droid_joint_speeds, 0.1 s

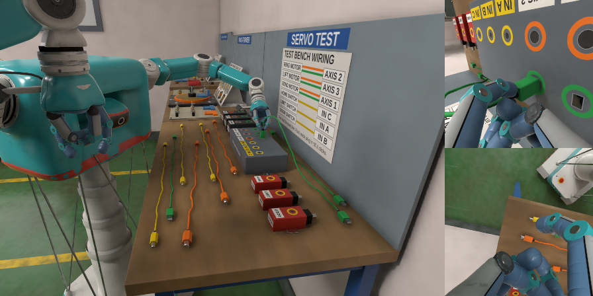R joints 78 76 -42 116 -70 110 153, 377 -302 1087, 0 0 -100, 0 100 0, 0, tips 0 26 79, 32 0 123, 0 32 123, 15 0 93. L joints 50 89 -63 87 149 -51 -37, 499 409 925, 35 -69 -64, -82 10 -56, 0, tips 0 -25 80, 12 0 123, 0 -12 123, 15 0 94. Torso joints 407. Base. Camera 721 -563 1256, -35 85 -39, 93 38 0

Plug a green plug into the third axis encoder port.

[0.00, 0.00, 0.00, 0.00, 0.00, 0.00, 0.00, 1.00, 0.000, 0.000, 0.000, 0.000, 0.000, 0.000, 0.000, 0.000, 0.000, 0.000, 0.000, 0.000, 0.00, 0.00, 0.00, 0.00, 0.00, 0.00, 0.00, 1.00, 0.000, 0.000, 0.000, 0.000, 0.000, 0.000, 0.000, 0.000, 0.000, 0.000, 0.000, 0.000, 0.000, 0.000, 0.000, 0.00]
